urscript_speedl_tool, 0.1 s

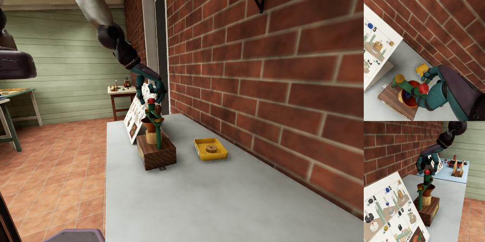R -119 111 607, -1 100 -1, 88 1 48, 43, tips 15 18 124, 24 76 126, 6 76 125, -10 41 66, -21 39 60. Base. Camera 348, 0 31 95, 100 2 0

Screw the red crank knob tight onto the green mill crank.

speedl(in_tool([0.000, 0.000, 0.000, 0.00, 0.03, -0.88]), a=5)
rq_move(140)
set_thumb([0.000, 0.000, 0.000])
set_index([0.000, 0.000, 0.000])
set_middle([0.000, 0.000, 0.000])
set_ring([0.000, 0.000, 0.000])
set_little([0.000, 0.000, 0.000])
set_base([0.000, 0.000, 0.00])
